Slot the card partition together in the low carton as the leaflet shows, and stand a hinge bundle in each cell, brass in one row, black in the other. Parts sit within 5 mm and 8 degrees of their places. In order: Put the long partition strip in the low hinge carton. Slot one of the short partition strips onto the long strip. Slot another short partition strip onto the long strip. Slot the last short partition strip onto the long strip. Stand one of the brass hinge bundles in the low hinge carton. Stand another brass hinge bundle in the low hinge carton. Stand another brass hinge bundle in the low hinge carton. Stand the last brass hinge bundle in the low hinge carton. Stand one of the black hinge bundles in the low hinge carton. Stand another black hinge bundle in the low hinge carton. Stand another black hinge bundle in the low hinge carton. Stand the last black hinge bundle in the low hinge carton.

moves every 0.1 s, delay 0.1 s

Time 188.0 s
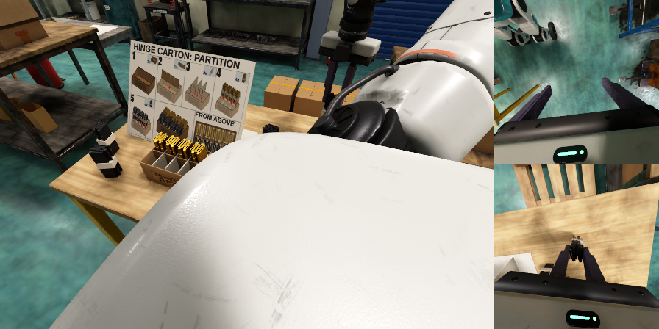C546 R563586400500600500578500437032e576496329 L389541148500600500466500406128e454493114 E430546

R494462495
R484472489500499500500e500490489
R474484483500498500500e501491488
R469493480500498501500e499489489
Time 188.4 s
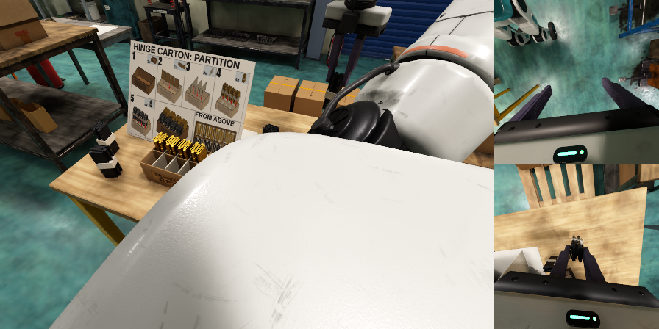C546 R560571398500600500578500438032e576491325 L389541148500600500466500406128e454493114 E430546

R469497479500498501500e502495491
R468498479500497500500e508505495
R468497479500497500500e511512499
R467498480499497501500e511515502
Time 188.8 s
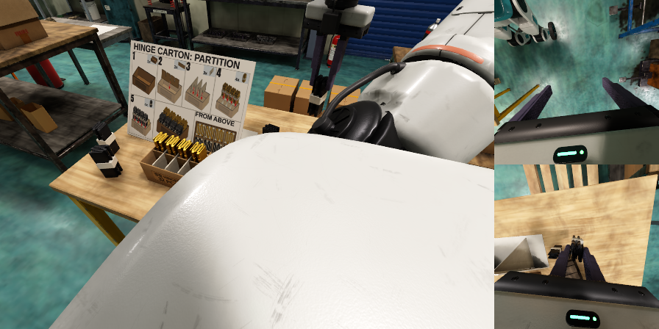C546 R546569389500600501580500441032e577489321 L389541148500600501466500406128e454493114 E430546

R467499479499497501500e510517506
R468498479e509519508
R468498479500498501500e506518510
R467498479500497501500e500511511
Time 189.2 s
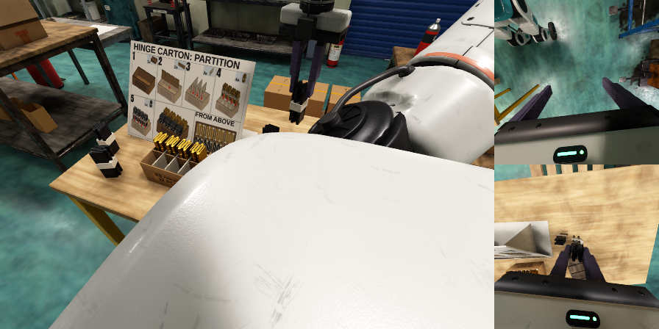C546 R532569380500600500583500444032e581496323 L389541148500600501466500406128e454493114 E430546

R466498481500497500500
R466499482499497500500
R465500483499497501500
R464498486500497501500
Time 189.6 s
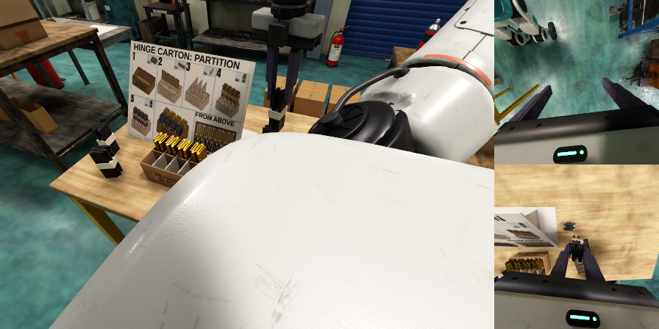C546 R517570371500600500585500447032e579499328 L389541148500600500466500406128e454493114 E430546

R463497487500497500500
R462497489
R463498491500498501500
R463498493500497501500
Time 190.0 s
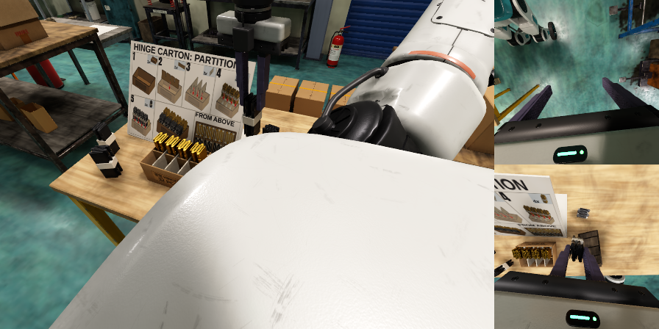C546 R501569366501600500587500451032e570498337 L389541148500600500466500406128e454493114 E430546

R463498494500497501500e473510524
R462498495500497501500e471511523
R461497496500497501500e469505518
R462498495500497501500e467497513
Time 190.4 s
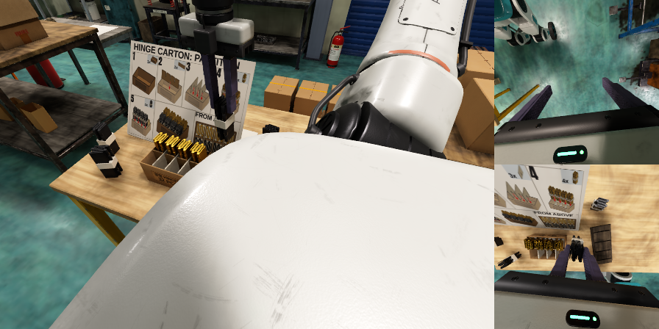C546 R485569363500600500589500454032e558502347 L389541148500600500466500406128e454493114 E430546

R462499495500497501500
R462498495500497501500
R461497495
R460496494501498501500
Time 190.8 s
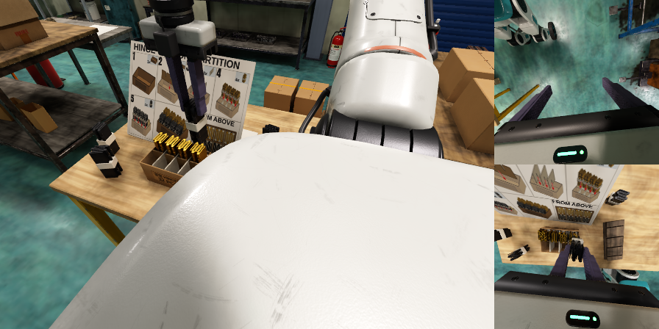C546 R468570361501600500591499458032e542498351 L389541148500600500466500406128e454493114 E430546

R460496494501497501500
R461498494500497501500
R463501494500498501500
R475510495
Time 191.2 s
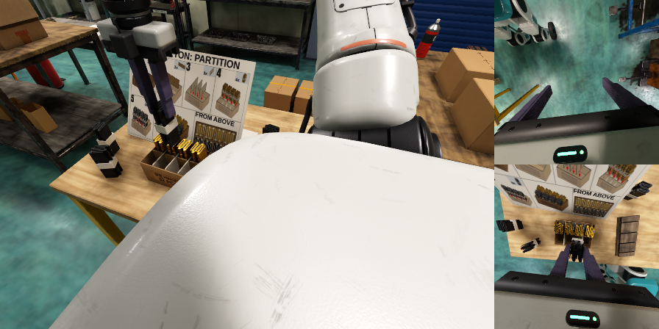C546 R451570358501600499592499461032e525491349 L389541148500600500466500406128e455493114 E430546

R489517497501499501500
R498516499
R501512500
R501509500
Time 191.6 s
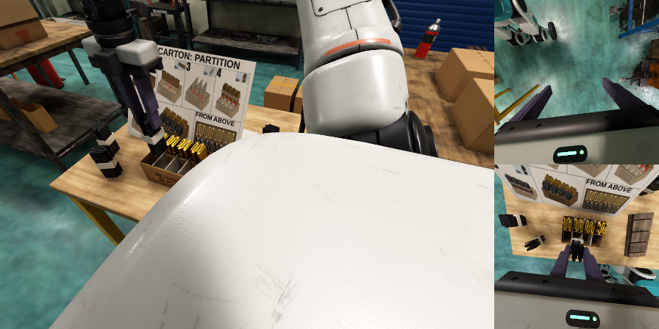C546 R445577357500600500593500462032e517492349 L389541148500600501466500406128e454493114 E430546

R501508500
R500507500
R500507501
R500505500
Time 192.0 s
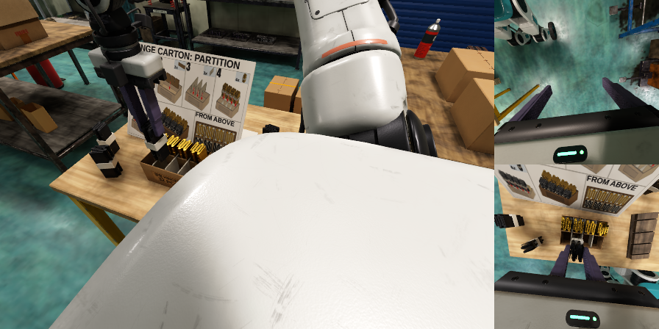C546 R445582357500600500593501462032e516493349 L389541148500600501466501406128e454493114 E430546

R500503500
R500501500
R500501500
hold
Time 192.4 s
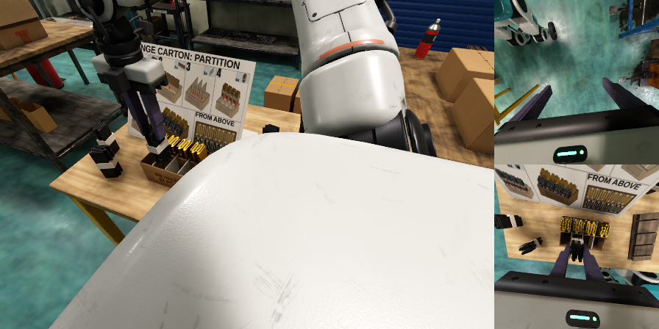C546 R445584357500600500593500462032e516494350 L389541148500600501466501406128e454493114 E430546

hold
hold
hold
hold
R500497499
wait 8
R501499500
R501500500
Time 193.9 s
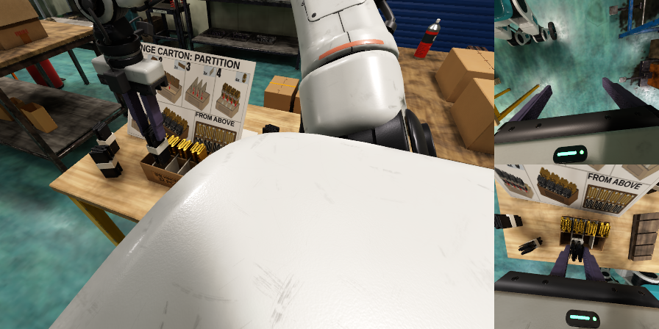C546 R445585357500600500593500462032e516494350 L389541148500600501466501406128e454493114 E430546

R500501499
R500501499500499500500
R501501499
R501500500e502504503
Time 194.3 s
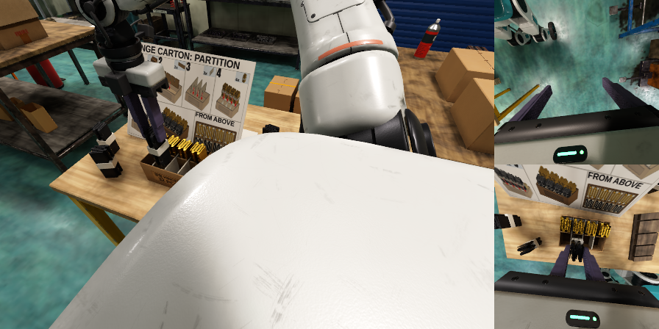C546 R445586357500600500593500463032e515494350 L390541148500600501466501406128e454493114 E430546

R501499500e502504502
R500499500e500501500
R500499499
R499499499
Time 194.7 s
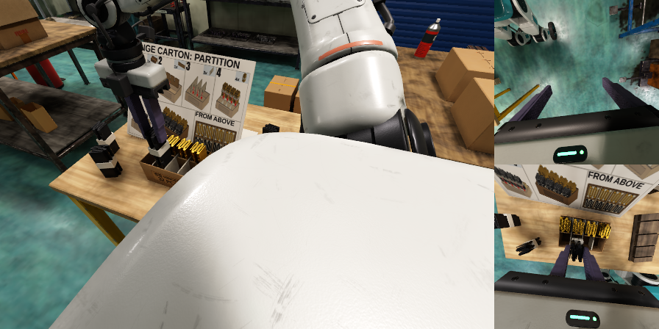C546 R445586357500600500593500463032e516495351 L390541148500600501466501406128e454493114 E430546

R500500500
R500500500
R501500500
R500500500
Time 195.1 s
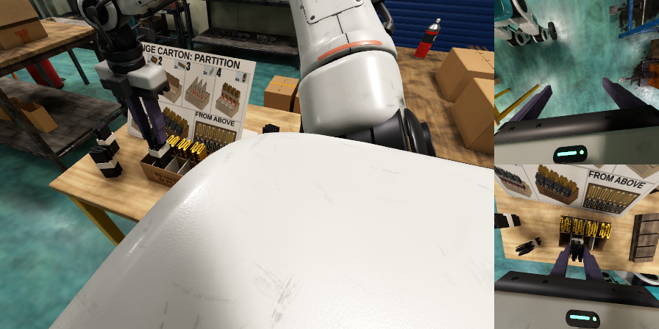C546 R445587357500600500593500463032e516495351 L389541148500600501466501406128e454493114 E430546

R500499500
hold
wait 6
R500499500
R499499500
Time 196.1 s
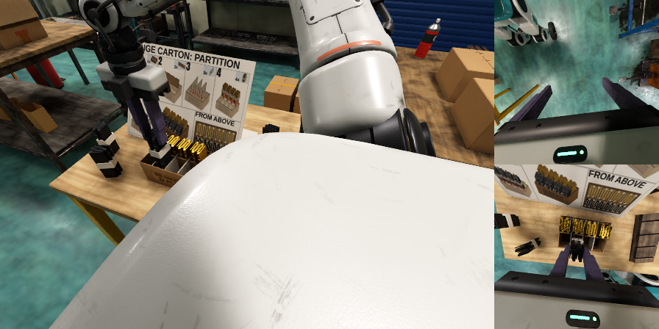C546 R445588357500600500593500463032e516495351 L389541148500600501466501406128e454493114 E430546

R499499500
R499499500
hold
hold
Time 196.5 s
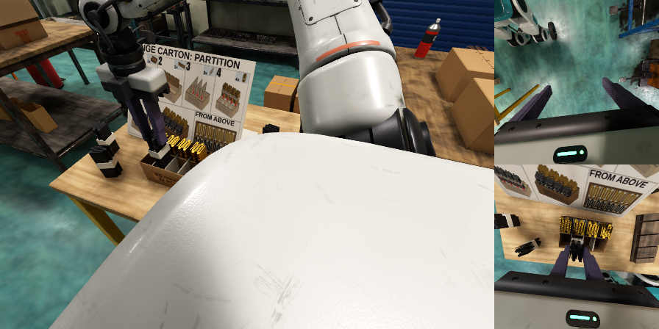C546 R444589358500600500593500463032e515496351 L389541148500600501466501406128e454493114 E430546

hold
R501499499
R501501500
R500503500
R500505499
R500506499
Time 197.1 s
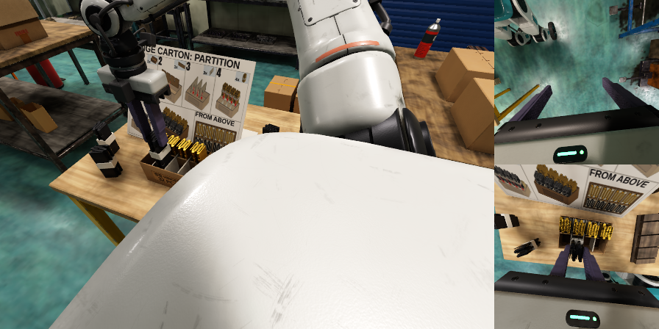C546 R445590358500600500593500463032e515496351 L389541148500600501466501406128e454493114 E430546

R500507500
R500507500
R500508500
R500508500
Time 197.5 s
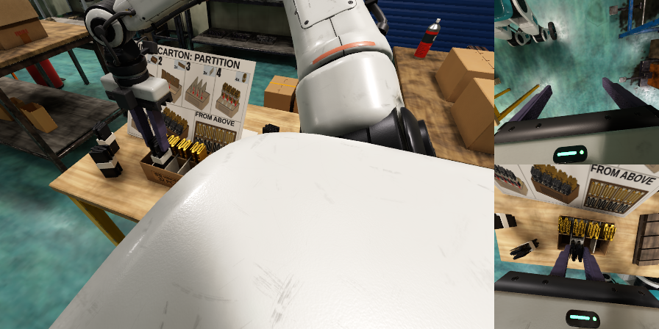C546 R445594357500600500593500463032e514497351 L389541148500600501466501406128e454493114 E430546

R501508500
R501508500
R500508500
R500508499
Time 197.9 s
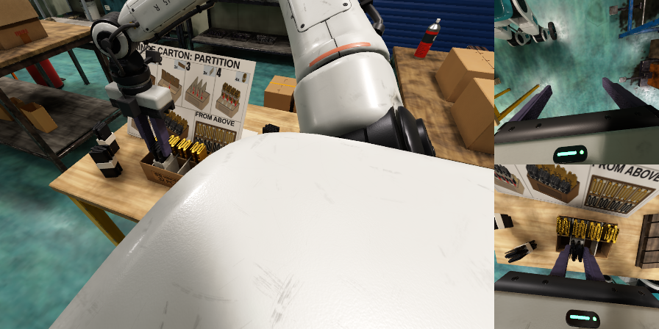C546 R445598358500600500593500463032e512498352 L389541148500600501466501406128e454493114 E430546

R500507499
R501506499
R500504499
R500503499
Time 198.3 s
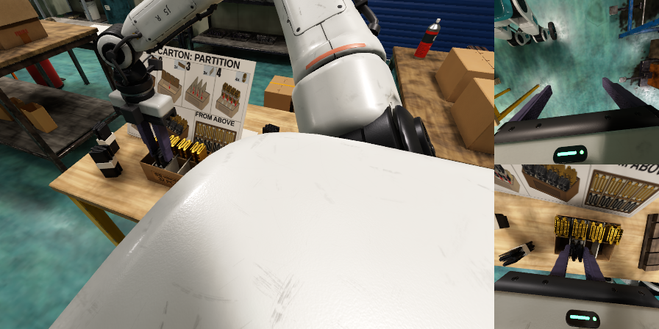C546 R445603357500600500593500463032e511500352 L389541148500600501466501406128e454493114 E430546

R500502500
R500500500
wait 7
R500501500500500500514
R500501500500500500511
hold
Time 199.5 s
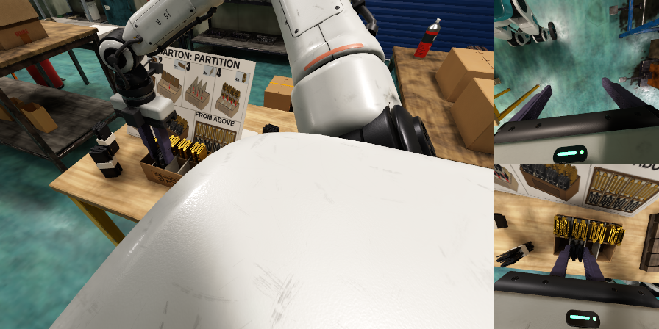C546 R445604357499600500593501463032e510500353 L389541148500600501466501406128e454493115 E430546

hold
hold
hold
hold
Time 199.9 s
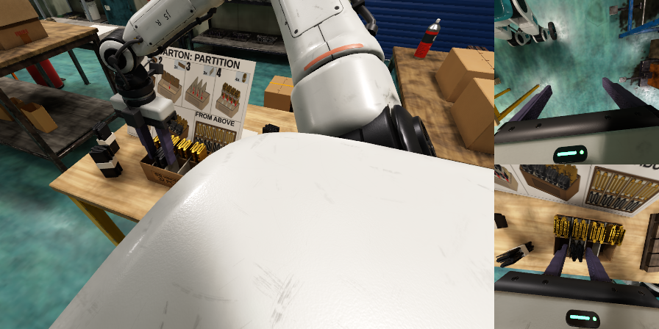C546 R445604357499600500593501463046e510500353 L389541148500600501466501406128e454493115 E430546

hold
hold
hold
R500496500
R500491500
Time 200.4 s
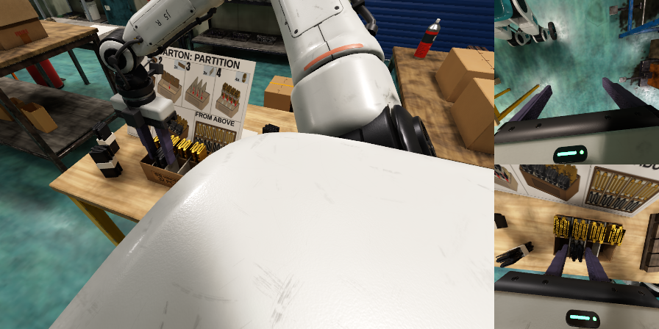C546 R445604357499600500593500463043e510500353 L389541148500600501466501406128e454493115 E430546

R500486500
R500482500
R501478500
R502475500500501500500
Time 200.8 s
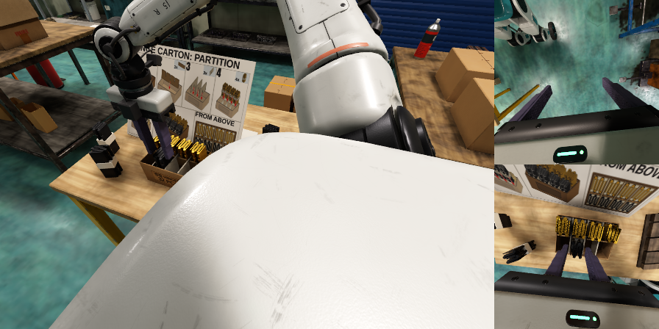C546 R445598357499600500593501463043e512498352 L389541148500600501466501406128e454493115 E430546

R507475501500506500500e514494499
R513479501500512500500
R521487501500516500500
R526494501500517499500
